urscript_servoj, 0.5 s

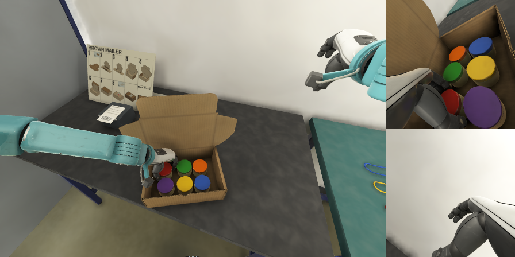R joints 139 59 -120 134 34 -82 96, 529 -277 1203, 59 -16 -79, 76 -21 61, 73, tips 15 2 124, 21 90 126, 4 91 126. L joints 90 44 -117 118 40 -44 58, 423 125 846, -7 5 -100, -77 63 9, 47, tips 14 -11 124, 21 -73 125, 3 -74 125. Torso joints 318. Base. Head 4 46. Camera 145 6 1374, 69 5 -72, 7 -100 0
servoj([2.4174, 1.0303, -2.0857, 2.3435, 0.5945, -1.4244, 1.6829]) # right
rq_move(60) # right
set_thumb([0.015, 0.002, 0.124]) # right
set_index([0.021, 0.090, 0.126]) # right
set_middle([0.004, 0.091, 0.126]) # right
servoj([1.5691, 0.7682, -2.0369, 2.0558, 0.6954, -0.7599, 1.0128]) # left
rq_move(129) # left
set_thumb([0.014, -0.011, 0.124]) # left
set_index([0.021, -0.073, 0.125]) # left
set_middle([0.003, -0.074, 0.125]) # left
set_torso([0.318])
set_base([0.000, 0.000, 0.0000])
set_head([0.0721, 0.8049])

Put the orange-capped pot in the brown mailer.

set_thumb([0.015, 0.003, 0.124]) # right
servoj([1.5702, 0.7685, -2.0368, 2.0572, 0.6964, -0.7609, 1.0126]) # left
rq_move(120) # left
set_thumb([0.015, -0.009, 0.124]) # left
set_index([0.021, -0.074, 0.125]) # left
set_middle([0.003, -0.077, 0.125]) # left
set_base([0.000, 0.000, -0.0001])
set_head([0.0714, 0.8038])
